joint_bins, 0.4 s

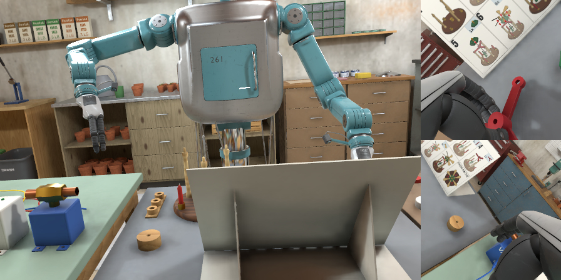R joints 41 77 -53 106 72 -42 7, 458 -379 243, 0 1 -100, 93 37 0, 96, tips 15 -12 123, 21 106 124, 4 106 125. L joints 12 23 -7 79 24 -49 -1, 492 337 48, 0 1 -100, -100 5 0, 21, tips 15 -26 124, 21 -63 125, 4 -61 125. Torso joints 418. Base. Camera 1400 2 469, -97 -7 -25, -5 100 -8

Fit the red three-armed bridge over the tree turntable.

128 128 128 128 128 128 128 255 128 128 128 128 128 128 128 128 128 127 132 130 144 128 114 133 16 128 128 128 128 128 128 128 128 128 128 128 128 128
